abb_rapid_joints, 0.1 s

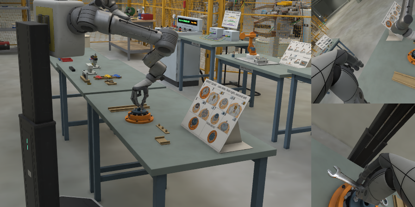R joints 61 51 -91 107 109 -70 -102, 417 -198 106, -6 -2 -100, -94 34 5, 8, tips 16 38 134, 26 62 135, 7 63 135, -11 47 60. L joints 49 64 -26 129 82 -79 17, 568 211 467, 0 0 -100, -64 77 0, 104, tips 9 10 133, 25 -112 135, 6 -113 135, -11 -113 131. Torso joints 938. Base. Camera -840 -1970 743, 59 76 -28, 79 -61 2
T_ROB_R: MoveAbsJ [61.3,50.7,-90.6,107.2,109.2,-70.1,-102.0], vmax, fine, tool0;
T_ROB_R: g_MoveTo 8.4;
T_ROB_R: Set_thumb [16.4,37.6,134.0];
T_ROB_R: Set_index [26.1,61.8,135.3];
T_ROB_R: Set_middle [6.7,62.7,134.6];
T_ROB_R: Set_ring [-10.6,46.9,60.2];
T_ROB_L: MoveAbsJ [48.7,64.3,-25.7,128.5,82.2,-79.1,16.9], vmax, fine, tool0;
T_ROB_L: g_MoveTo 103.7;
T_ROB_L: Set_thumb [8.8,9.9,133.1];
T_ROB_L: Set_index [24.9,-112.5,134.8];
T_ROB_L: Set_middle [6.5,-112.6,135.3];
T_ROB_L: Set_ring [-11.4,-113.3,131.3];
Set_torso [938.3];
Set_base [0.0,0.0,0.0];

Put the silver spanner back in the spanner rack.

T_ROB_R: MoveAbsJ [59.1,56.8,-90.8,109.7,108.3,-71.0,-106.2], vmax, fine, tool0;
T_ROB_R: g_MoveTo 0.0;
T_ROB_R: Set_thumb [11.5,55.2,128.0];
T_ROB_R: Set_index [24.4,52.1,131.7];
T_ROB_R: Set_middle [6.2,55.6,131.5];
T_ROB_R: Set_ring [-10.6,46.3,60.5];
T_ROB_L: MoveAbsJ [48.8,64.3,-25.8,128.5,82.2,-79.1,16.9], vmax, fine, tool0;
